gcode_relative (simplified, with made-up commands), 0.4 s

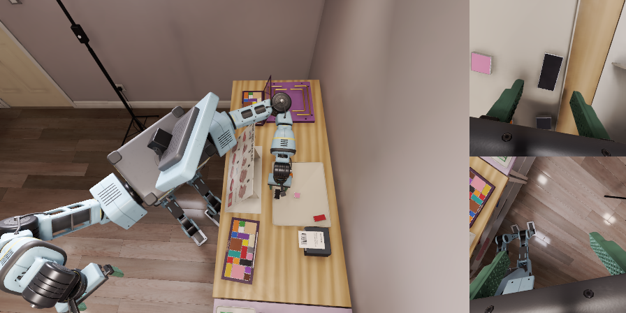R 359 -398 529, 0 0 -100, 0 -100 0, 110. L 392 358 56, 0 0 -100, -80 -59 0, 64. Base. Camera 690 -109 1310, -41 30 -86, 68 72 -7

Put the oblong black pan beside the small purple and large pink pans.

T2 G91 G1 X7.0 Y-10.7 Z-15.4 A0.0 B-0.1 C-0.3 S64.5
